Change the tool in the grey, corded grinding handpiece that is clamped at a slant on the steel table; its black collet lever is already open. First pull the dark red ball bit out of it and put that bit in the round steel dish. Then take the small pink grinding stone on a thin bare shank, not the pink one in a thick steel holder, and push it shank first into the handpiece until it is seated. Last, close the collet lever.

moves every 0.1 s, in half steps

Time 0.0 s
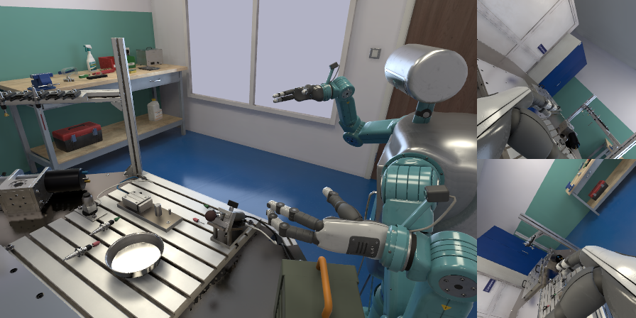C526 R546558496434495425428532562096t515488623i521606624m504606625e632610543 L528570351455501589589499545096t515512623i521394624m504394625e584641334

hold
L498498499
L494494498498498499500
L486484493494494500500
L475472491487488500500e500468458
L467462493485486501500e500450445
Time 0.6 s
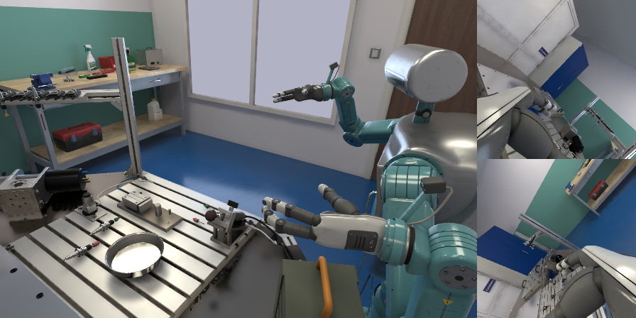C526 R546558496434495425428532562096t515488623i521606624m504606625e632610543 L525567350451505587587501549096t515512623i521394624m504394625e583637329

L459450496480484502500e495438437
L449440506477482505500e486422431
L442432520473484510500e479410433
L437426540470488513500e466400439
L434426562469492517500e456394451
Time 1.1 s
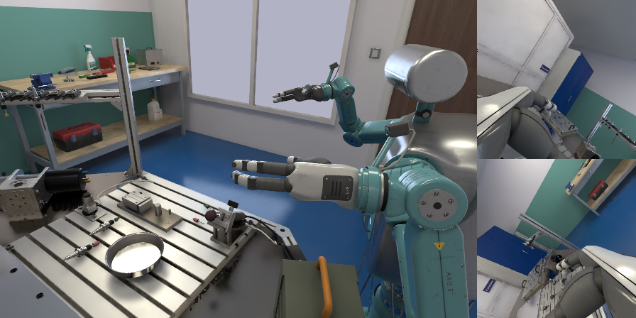C526 R546558496434495425428532562096t515488623i521606624m504606625e632610543 L511551353440521577580518558096t515512623i521394624m504394625e578615312

L434432585470498519500e449388465
L438444605469504521500e444392478
L444458623471510522500e436398495
L454474632476516521500e431414510
L465488636479522518500e430426520
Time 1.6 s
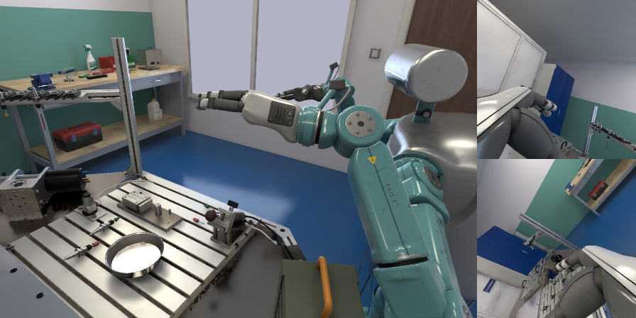C526 R546558496434495425428532562096t515488623i521606624m504606625e632610543 L496538382439530574577546544096t515512623i521394624m504394625e562587308

L478500630482522515500e435440528
L487510616485522514500e443454531
L495514598488520511500
L500514574492516506500
L501512547497510503500
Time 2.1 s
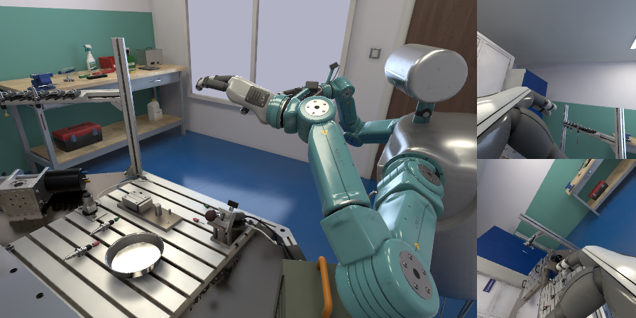C526 R546558496434495425428532562096t515488623i521606624m504606625e632610543 L493541410450535580578559523096t515512623i521394624m504394625e548576315

L501506522499506502500
hold
L501500498500500500500
hold
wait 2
L500498500
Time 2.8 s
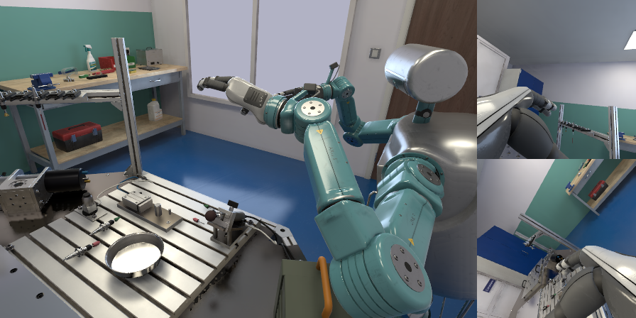C526 R546558496434495425428532562096t515488623i521606624m504606625e632610543 L493541413452535581578560521096t515512623i521394624m504394625e547575316

hold
L499496502499500502500
L499494502501502504500
L497492501501502504500
L497490501500502506500
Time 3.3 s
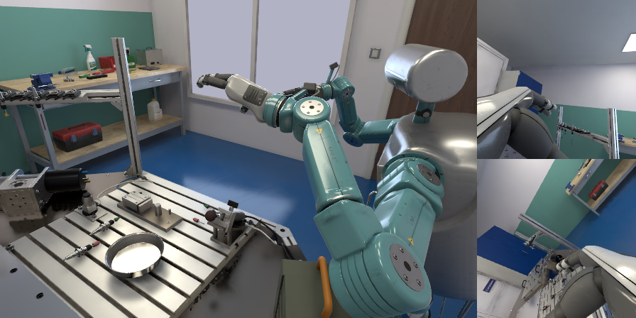C526 R546558496434495425428532562096t515488623i521606624m504606625e632610543 L493540413452533581576562520096t515512623i521394624m504394625e547575316

L499484504501504509500
L499482504500506511500
L499480504500506513500
L497480503501506515500
L499478504500506517500
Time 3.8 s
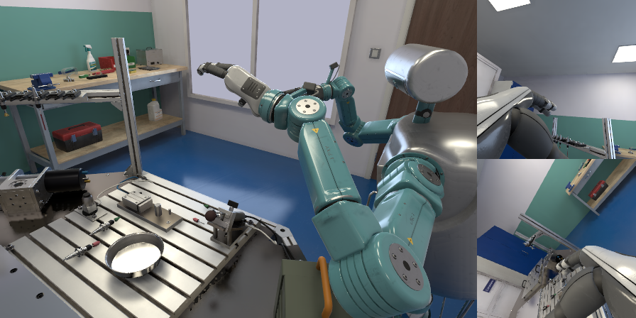C526 R546558496434495425428532562096t515488623i521606624m504606625e632610543 L492535414452527584569570516096t515512623i521394624m504394625e546575316

L499476504500506517500
L501474504500508519500
L501474504499508521500
L501474503497508522500
L503474503496508524500
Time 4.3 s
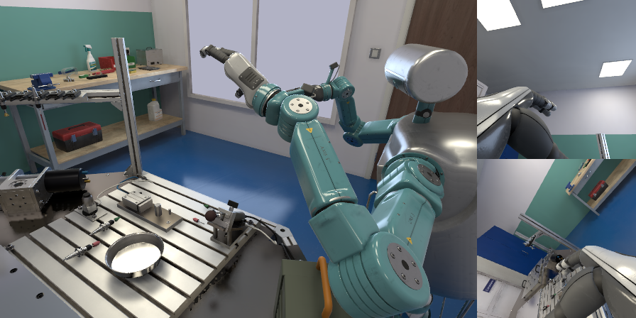C526 R546558496434495425428532562096t515488623i521606624m504606625e632610543 L492528416454521586556582511096t515512623i521394624m504394625e546575317

L505474504495508526500
L505476504495508528500
L505478504495508528500
L507480505492508529500
L509484503492510529500
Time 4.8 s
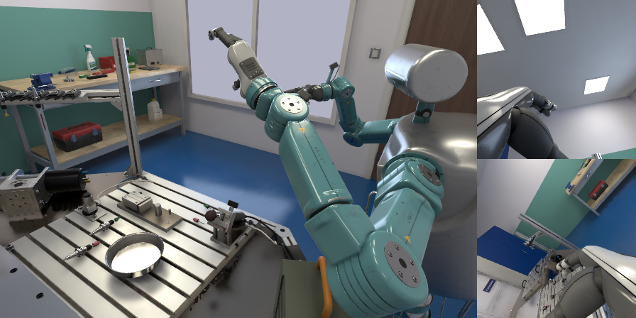C526 R546558496434495425428532562096t515488623i521606624m504606625e632610543 L494521417456514589534594502096t515512623i521394624m504394625e546575317

L508488503489510530500
L508492503488508530500
L509494503487508531500
L509500503487508531500
L509506503485508531500
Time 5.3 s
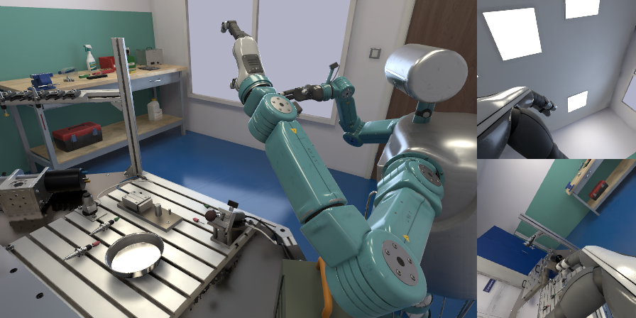C526 R546558496434495425428532562096t515488623i521606624m504606625e632610543 L497520418459514590506599488096t515512623i521394624m504394625e545575317

L508510501482508532500
L506516500482508532500
L504522499481508529500
L504526499477508528500
L503530499476506527500
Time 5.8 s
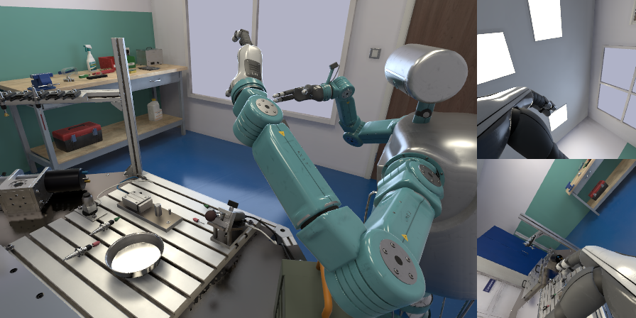C526 R546558496434495425428532562096t515488623i521606624m504606625e632610543 L498526418461519590478593471096t515512623i521394624m504394625e545575317

L499534496476506526500
L498538493476508526500
L497542490474508525500
L496544488473506522500
L495546485474506521500
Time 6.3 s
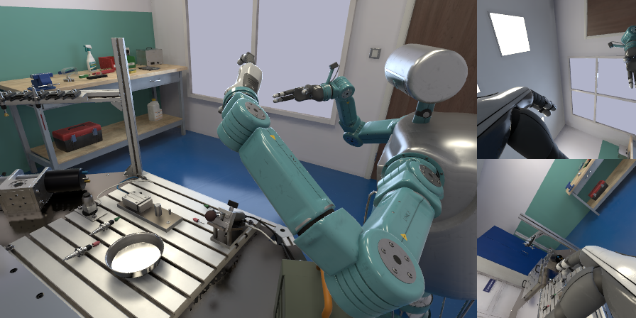C526 R546558496434495425428532562096t515488623i521606624m504606625e632610543 L498537415461530587456577453096t515512623i521394624m504394625e545575318

L493548483474506519500
L493548483475506517500
L494548481474508514500
L493548478474508514500
L491546476475506512500
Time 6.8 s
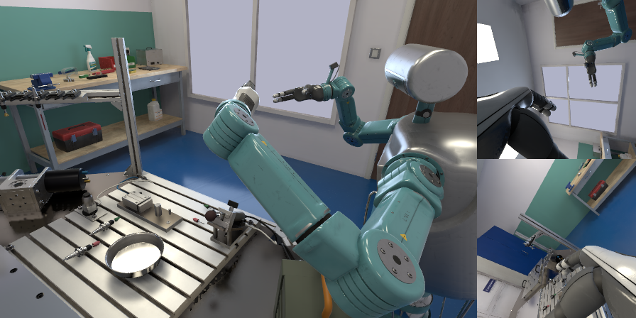C526 R546558496434495425428532562096t515488623i521606624m504606625e632610543 L496550410461544581442557441096t515512623i521394624m504394625e545575317

L492544474475506510500
L492542474478506509500
L492542474478506509500
L492540474478504507500
L494536475481504506500
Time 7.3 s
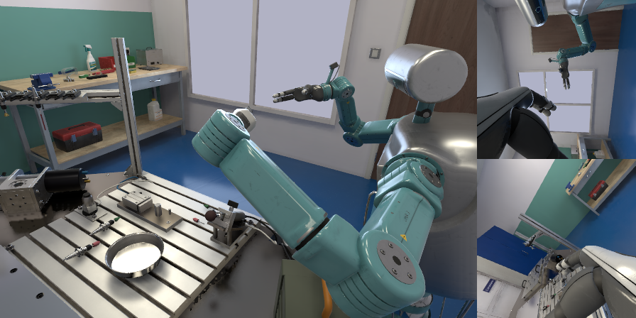C526 R546558496434495425428532562096t515488623i521606624m504606625e632610543 L494562402460556573435539434096t515512623i521394624m504394625e545576317

L496532475482504504500
L495530477484504503500
L496526480484504503500
L496524482487504502500
L497520484489504502500
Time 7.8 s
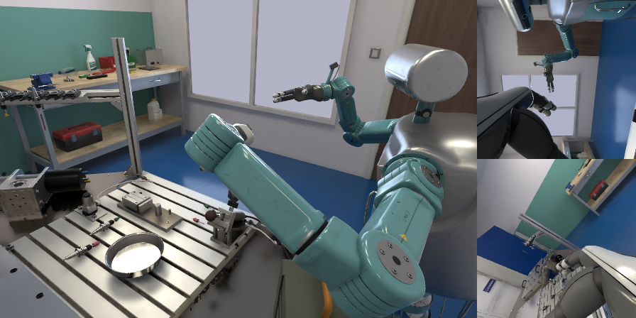C526 R546558496434495425428532562096t515488623i521606624m504606625e632610543 L493569396461564566432528433096t515512623i521394624m504394625e545576317

L499518485491502501500
L498514487491502501500
L499510491
L499506496
L499502497498500499500
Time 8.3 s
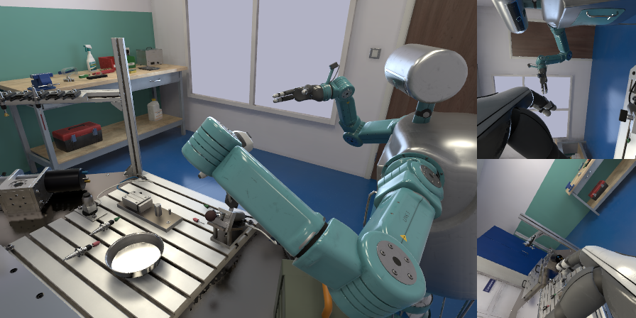C526 R546558496434495425428532562096t515488623i521606624m504606625e632610543 L493572394462567564431525432096t515512623i521394624m504394625e545576317

hold
L500500500
hold
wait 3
L501500503499500502500
L503500503497502501500
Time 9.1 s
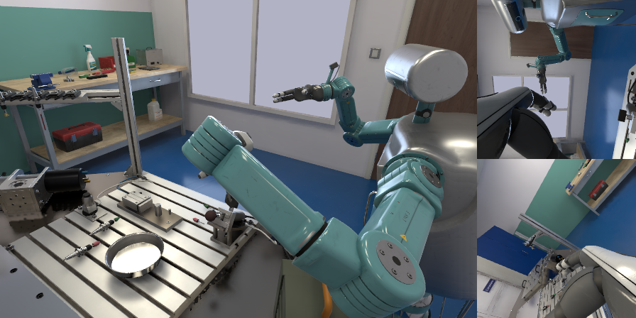C526 R546558496434495425428532562096t515488623i521606624m504606625e632610543 L493572394461567563430523432096t515512623i521394624m504394625e545576317

L504500506497502501500
L506500506497502503500
L506500506496502505500
L508498507494504504500
L507498509494504504500
